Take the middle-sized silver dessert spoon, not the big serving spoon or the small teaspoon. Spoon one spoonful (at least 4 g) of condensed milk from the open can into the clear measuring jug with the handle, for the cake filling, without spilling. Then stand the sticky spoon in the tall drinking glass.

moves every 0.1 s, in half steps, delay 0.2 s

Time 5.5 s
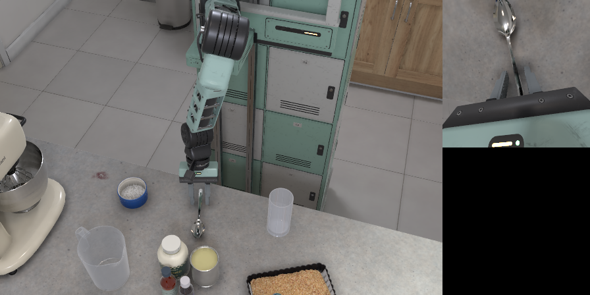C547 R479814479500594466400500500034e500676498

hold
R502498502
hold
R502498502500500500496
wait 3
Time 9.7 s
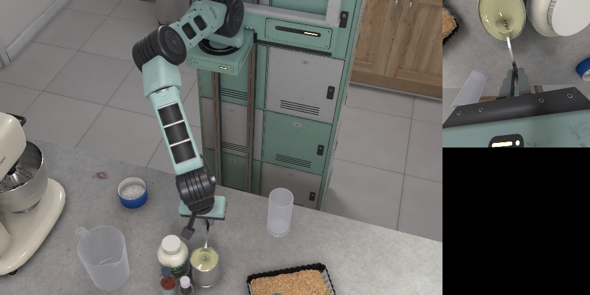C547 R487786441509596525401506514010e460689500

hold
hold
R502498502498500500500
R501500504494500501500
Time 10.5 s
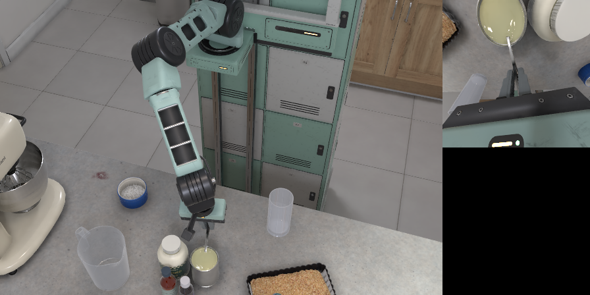C547 R487789441508598519401506514010e459689500

R503514517459500505500
R502516513459500505500
R503518509459500503500
R503518505463500504500e571448498
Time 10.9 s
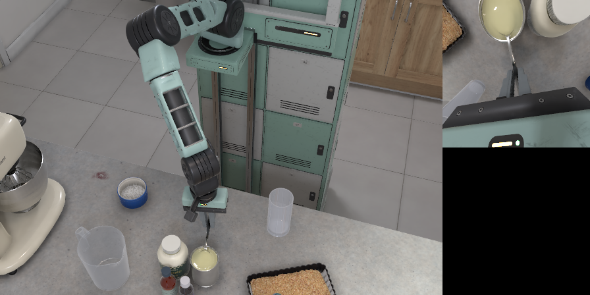C547 R487792444505600494401506512010e457678506

R503520505469500505500e610454487
R505516505473500503500e652460480
R503510505477500502500e672478481
R504502503481500503500e673496486
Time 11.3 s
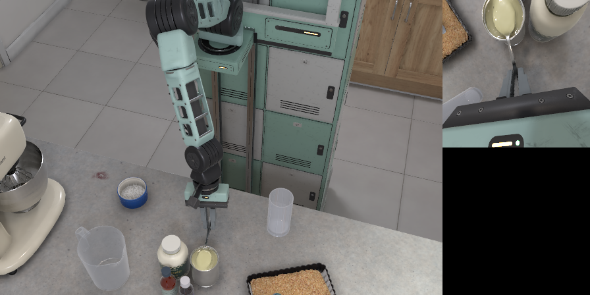C547 R488796445503595470401506511010e469668506

R500490498483500503500
R498478498
R498472498
R500476500
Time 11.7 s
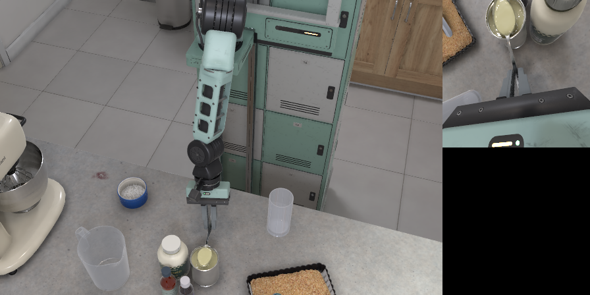C547 R488796445502591459401507510010e499666504

R502486502
R502490502
R502496502
hold
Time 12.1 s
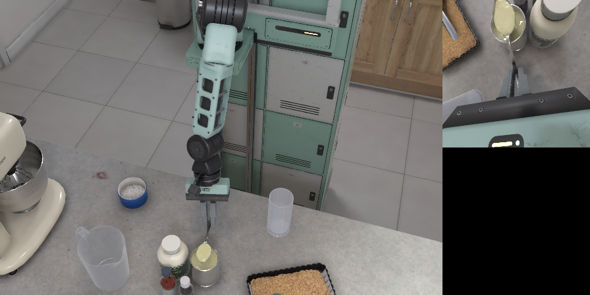C547 R488792445502591458401507510010e500663506

hold
hold
hold
hold
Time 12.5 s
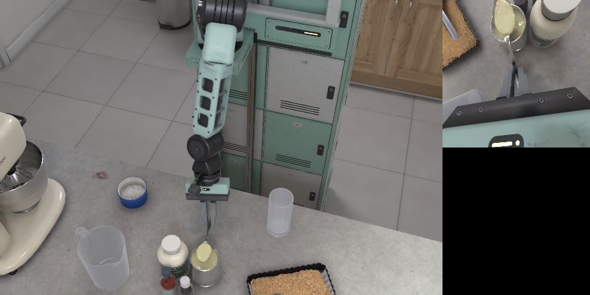C547 R488792445502591458401507510010e499663506

hold
hold
hold
hold
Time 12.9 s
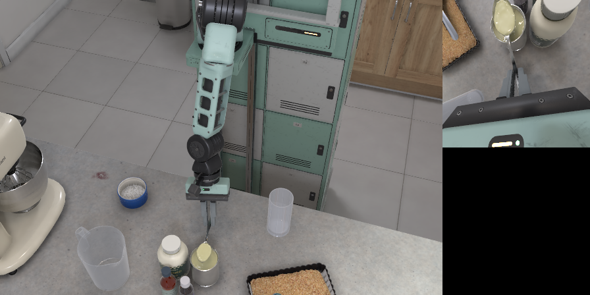C547 R488792445502591458401507510010e499663506

hold
hold
hold
hold
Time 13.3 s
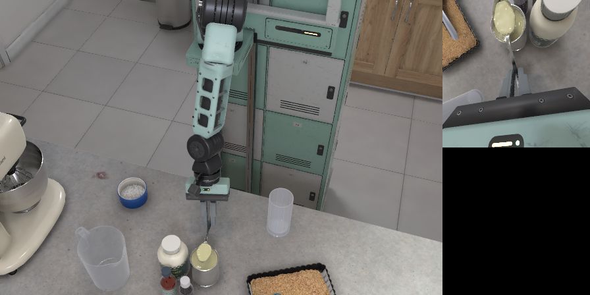C547 R488792445502591458401507510010e499663506

hold
hold
hold
hold
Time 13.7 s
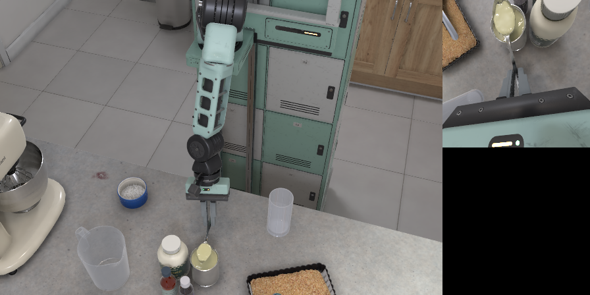C547 R488792445502591458401507510010e499663506

hold
hold
hold
hold
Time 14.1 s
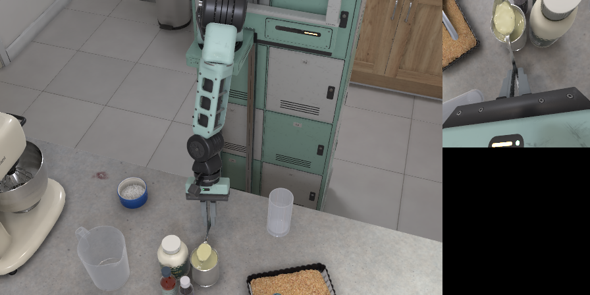C547 R488792445502591458401507510010e499663506

hold
hold
hold
hold
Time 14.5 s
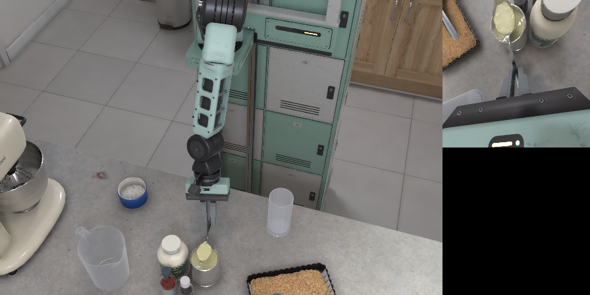C547 R488792445502591458401507510010e499663506

hold
hold
hold
hold
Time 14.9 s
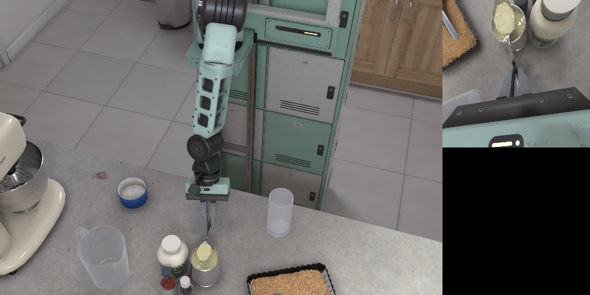C547 R488792445502591458401507510010e499663506

hold
hold
hold
hold
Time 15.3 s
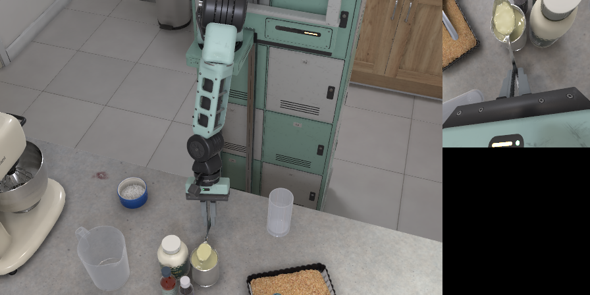C547 R488792445502591458401507510010e499663506

hold
hold
hold
hold
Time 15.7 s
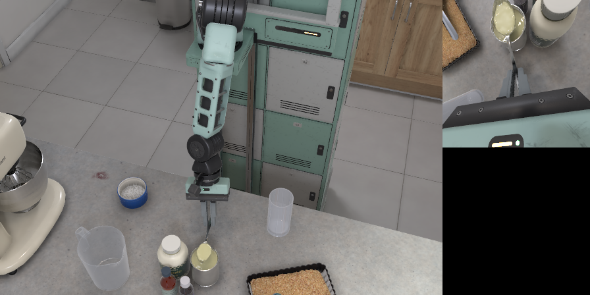C547 R488792445502591458401507510010e499663506

hold
hold
hold
hold
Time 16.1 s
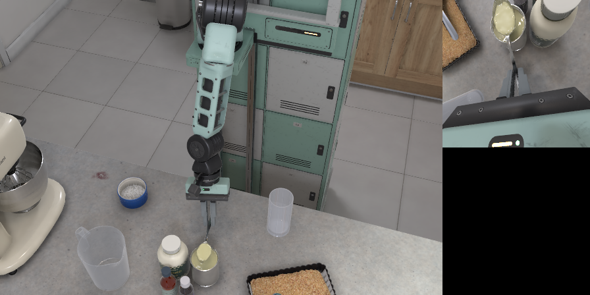C547 R488792445502591458401507510010e499663506

hold
hold
hold
hold
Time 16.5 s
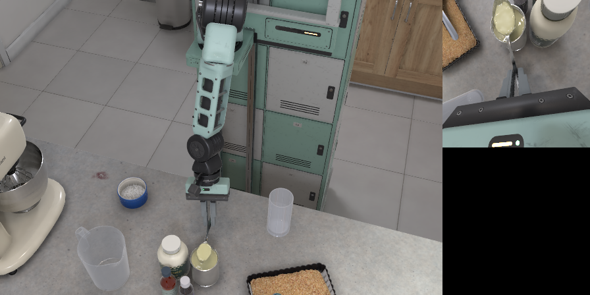C547 R488792445502591458401507510010e499663506

hold
hold
hold
hold
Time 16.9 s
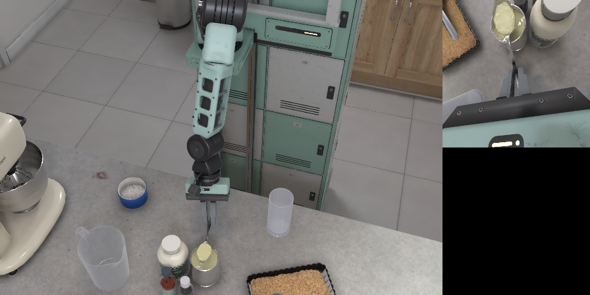C547 R488792445502591458401507510010e499663506

hold
hold
hold
hold
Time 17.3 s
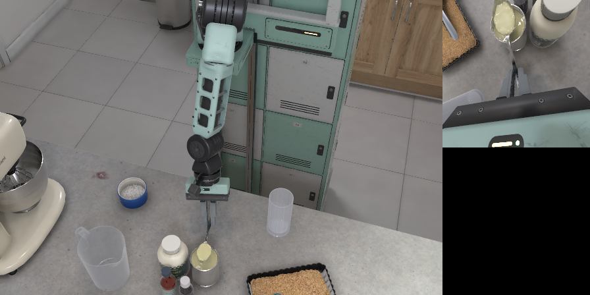C547 R488792445502591458401507510010e499663506

hold
hold
hold
hold
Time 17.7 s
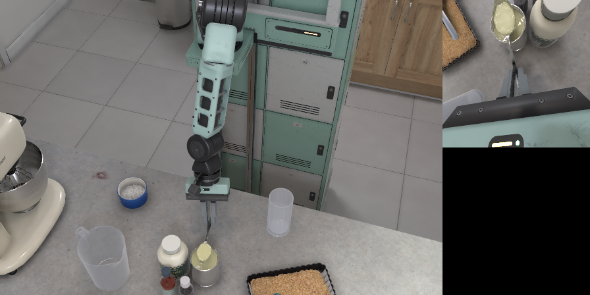C547 R488792445502591458401507510010e499663506

hold
hold
hold
hold
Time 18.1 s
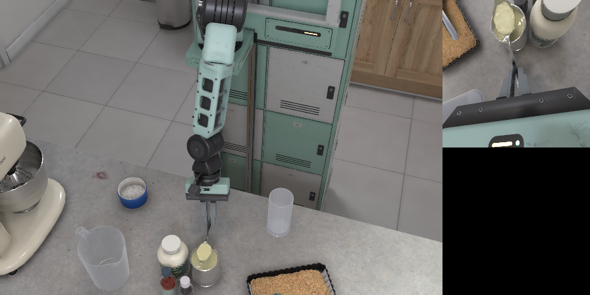C547 R488792445502591458401507510010e499663506

hold
hold
hold
R502494502
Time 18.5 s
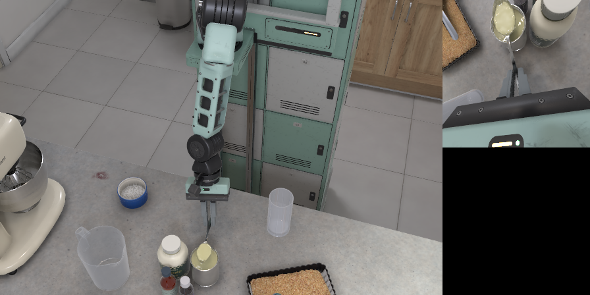C547 R488792445502591458401507510010e499663506

R502490502
R500482502
R500476502
R502468500
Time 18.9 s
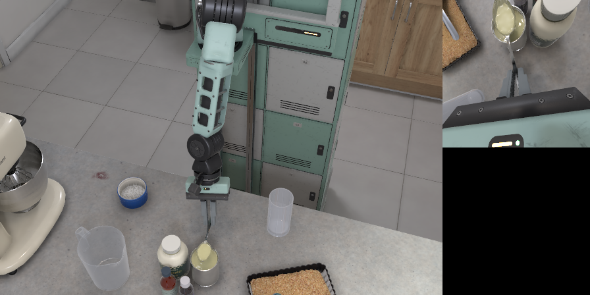C547 R488791445502591458401507510010e499662506

R502464502
R496462501
R487460502
R477460502
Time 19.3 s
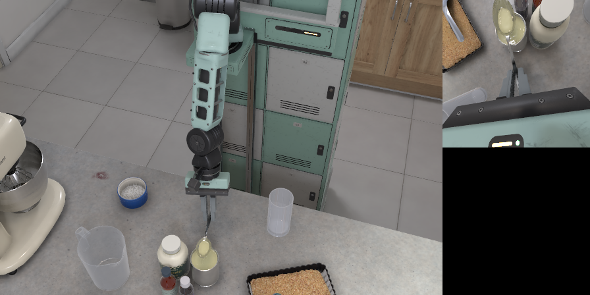C547 R488786445502591458401507510010e495658509

R469460505
R455464504
R444470504500500500500
R433478502
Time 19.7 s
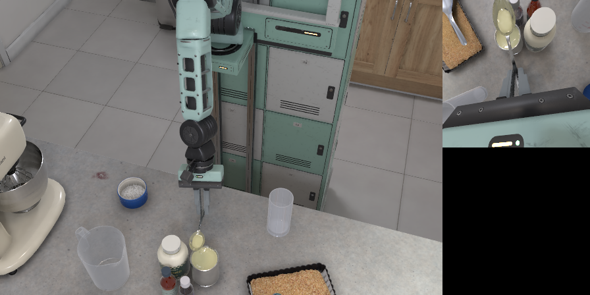C547 R483778445502591458401507510010e482653514

R424484503
R414490505502500500500
R408494506
R404496505
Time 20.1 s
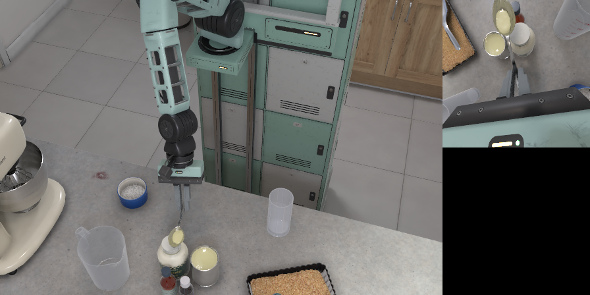C547 R469775445502591458401506510010e461654521

R404496505
R402496505500500502500
R404496505
R410496505
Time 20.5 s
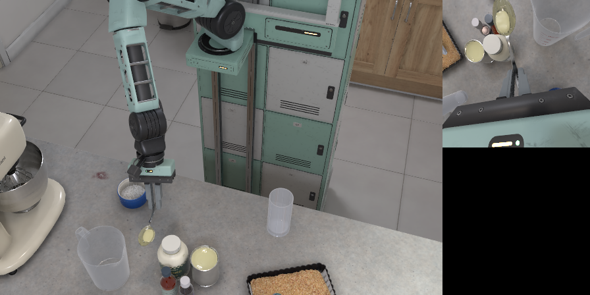C547 R450774446502591460401506510010e442660529

R418496504500500500500
R428496504
R438498503
R449498503500500502500
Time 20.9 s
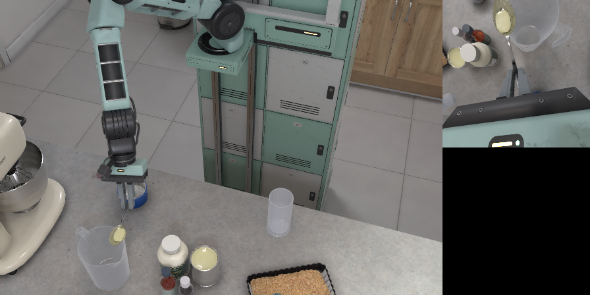C547 R433774446501592460401506510010e429667537

R459498503
R471496503
R481496503
R493496503
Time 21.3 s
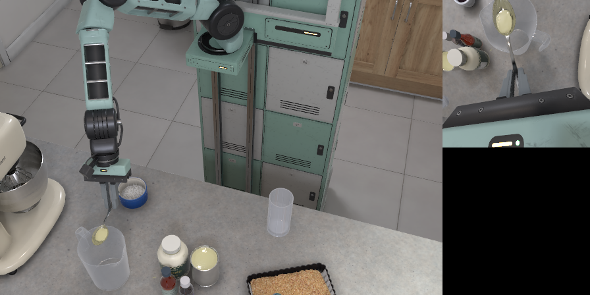C547 R423774447501592460401505510010e423672541

hold
hold
hold
R502498500502500500500
